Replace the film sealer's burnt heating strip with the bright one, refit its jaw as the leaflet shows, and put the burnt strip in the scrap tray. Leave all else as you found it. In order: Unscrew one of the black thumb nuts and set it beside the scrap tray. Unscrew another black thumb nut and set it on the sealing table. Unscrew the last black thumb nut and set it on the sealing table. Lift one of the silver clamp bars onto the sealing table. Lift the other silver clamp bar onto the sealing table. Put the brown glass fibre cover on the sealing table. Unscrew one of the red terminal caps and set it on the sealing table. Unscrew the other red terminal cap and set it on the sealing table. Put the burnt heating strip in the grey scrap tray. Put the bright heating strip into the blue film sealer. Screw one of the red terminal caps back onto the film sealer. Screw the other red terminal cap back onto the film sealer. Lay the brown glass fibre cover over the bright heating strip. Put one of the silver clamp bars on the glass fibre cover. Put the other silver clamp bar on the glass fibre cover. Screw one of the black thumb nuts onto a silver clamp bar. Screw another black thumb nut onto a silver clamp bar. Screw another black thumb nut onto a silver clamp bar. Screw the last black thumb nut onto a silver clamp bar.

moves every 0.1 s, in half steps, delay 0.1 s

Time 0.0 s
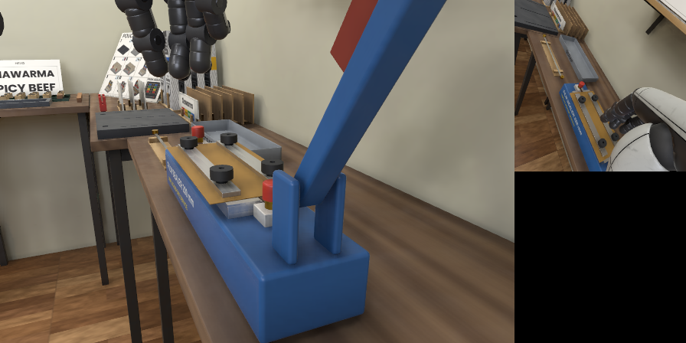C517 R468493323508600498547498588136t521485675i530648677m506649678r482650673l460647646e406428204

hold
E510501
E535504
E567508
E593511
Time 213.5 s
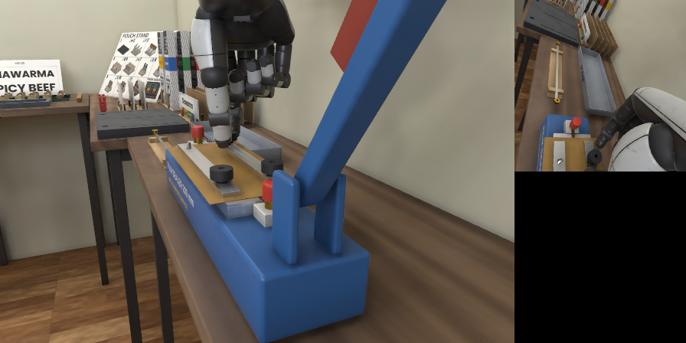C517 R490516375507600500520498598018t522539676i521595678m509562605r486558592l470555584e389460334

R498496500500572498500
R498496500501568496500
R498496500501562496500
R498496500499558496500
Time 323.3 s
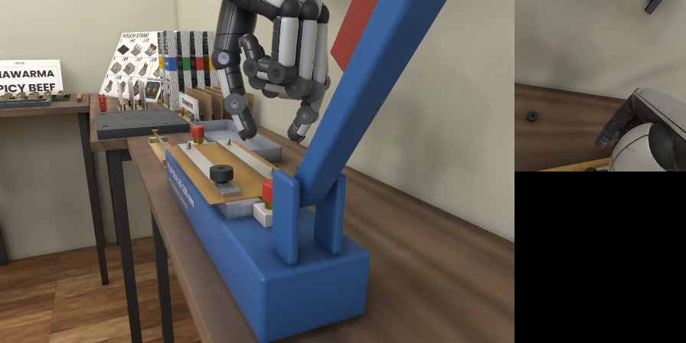C517 R504512358501600493597498477018t521539676i521594678m509562605r486557594l470556584e371458332

R487498481498536502500
R485498481500536502500
R485498483500534502500
R483498483498536502500
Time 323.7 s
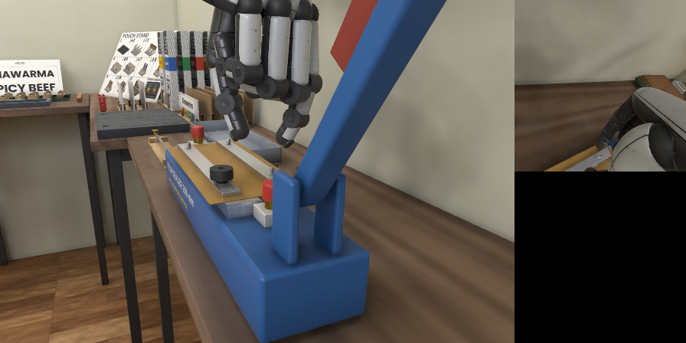C517 R502511354498600493586498449018t521539676i521594678m509562605r486557594l470556584e372458333

R483500481498536502500
R485500481500536502500
R487498481500534502500
R487498481498536502500
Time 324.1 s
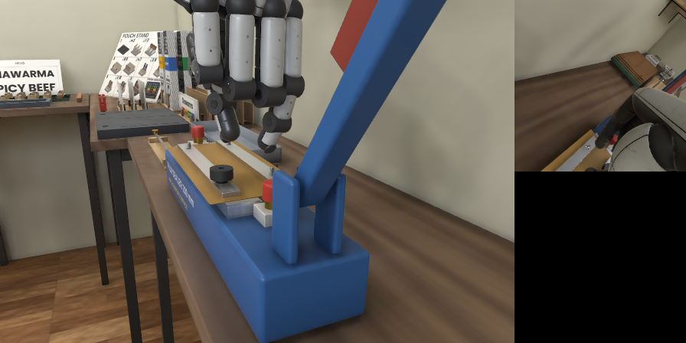C517 R499511350497600494572498430018t521539676i521594678m509562605r486557594l470556584e374458333

R485500481498536502500
R485500481500536502500
R486500479500536502500
R488502479500536502500
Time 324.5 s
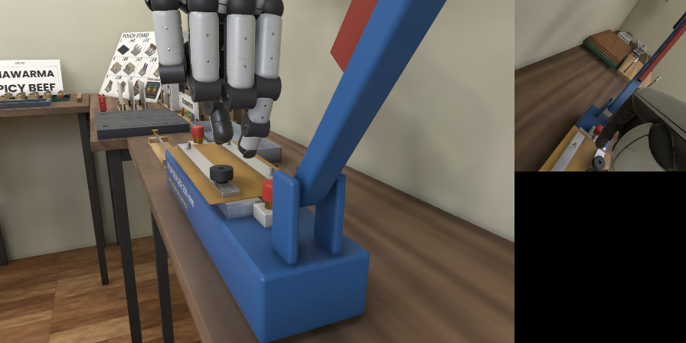C517 R496511345495600495547498412018t521539676i521594678m509562605r486557594l470556584e378458335

R489504484499532504500
R490506488499524504500
R493512493498516502500
R497518495
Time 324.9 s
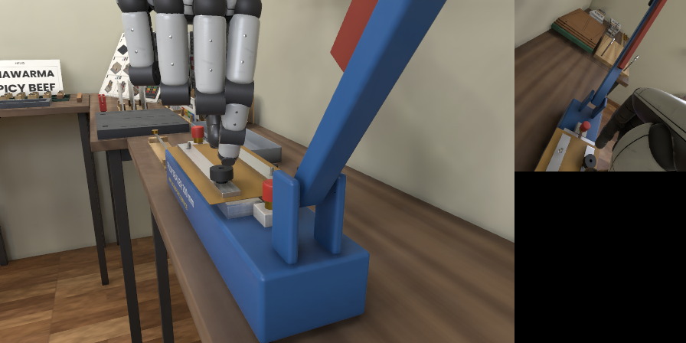C517 R494511341494600497526499403018t521539676i521594678m509562605r486557594l470556584e382459336

R498514498
hold
hold
hold
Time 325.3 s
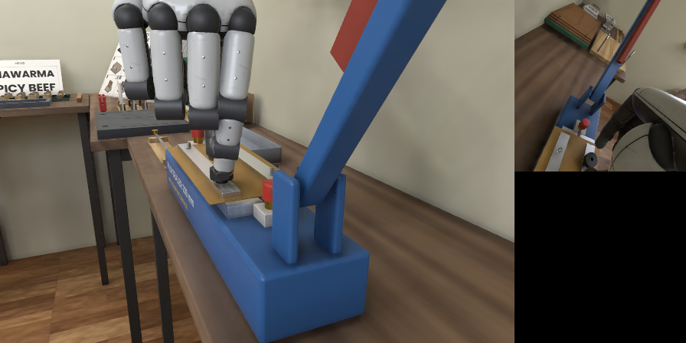C517 R494514340493600496523498403018t521539676i521594678m509562605r486557594l470556584e383459336

R500500502
R498504502
R500508500
R500510498
R500510498
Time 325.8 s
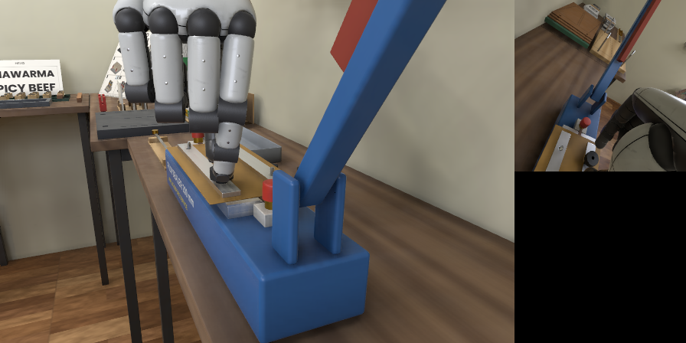C517 R494515341493600496523498403018t521539676i521594678m509562605r486557594l470556584e383459336

R500506500
R500502500
hold
hold
